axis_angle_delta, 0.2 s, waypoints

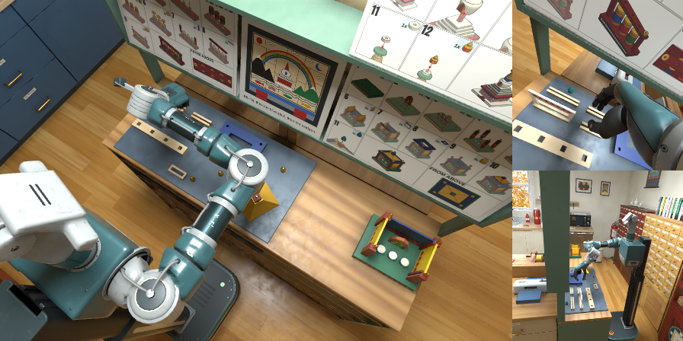R 499 230 160, -2 21 -98, 100 4 -1, 27, tips 15 26 124, 23 68 125, 7 67 125, -10 40 66, -21 39 59. Base. Camera 183 -367 1027, 30 26 -92, 57 -82 -5

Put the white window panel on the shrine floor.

position: -0.2 8.4 -1.4; rotation: 0.04 -0.20 -0.98 4.1; gripper: 2.6; thumb: 0.0 0.0 -0.1; index: 0.0 0.0 0.0; ring: 0.0 0.0 0.0; little: 0.0 0.0 0.0
base: 0.0 0.0 0.0
